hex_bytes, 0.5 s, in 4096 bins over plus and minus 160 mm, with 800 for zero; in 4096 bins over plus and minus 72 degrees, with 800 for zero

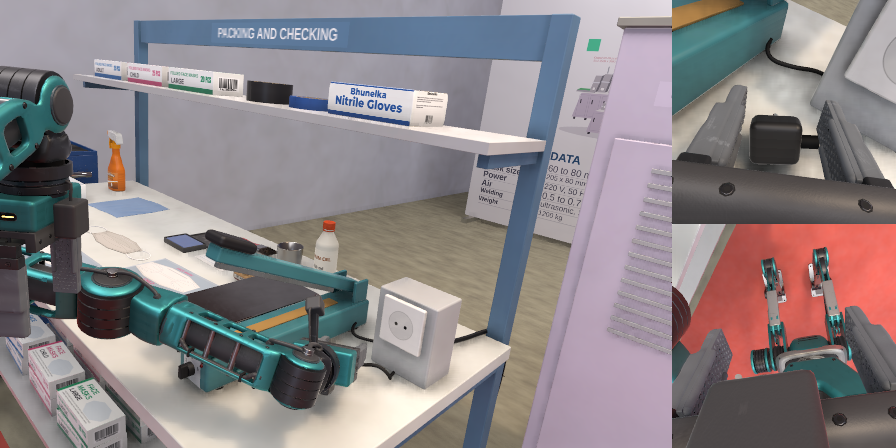R -290 254 481, 0 100 0, 3 0 -100, 94. L 55 433 747, 32 28 90, 95 -6 -32, 57. Camera 482, 3 27 96, 99 -10 0

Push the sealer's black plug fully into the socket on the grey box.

8008008008008008000007BE804819800800800638
